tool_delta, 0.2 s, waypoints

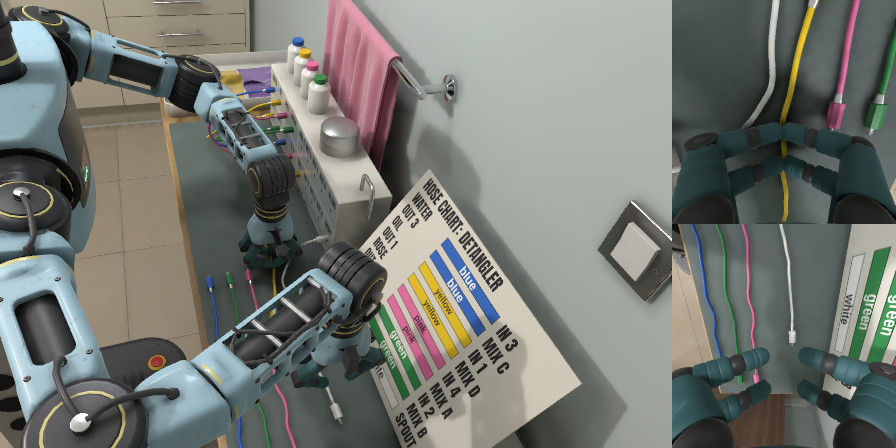R 65 680 384, 0 100 0, 94 0 34, 24, tips 19 -20 109, 19 20 109, -19 20 109, -19 -20 109. L -52 792 690, 0 100 -3, -94 0 -33, 0, tips 19 5 110, 19 -8 110, -19 -7 110, -19 6 110. Base. Camera 1590, 7 69 72, 99 -10 0

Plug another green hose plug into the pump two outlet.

R500500500t500500500i500501499m500500500r500499499 L501500504500497503500t500495497i500507495m500507495r500493495 B500500500
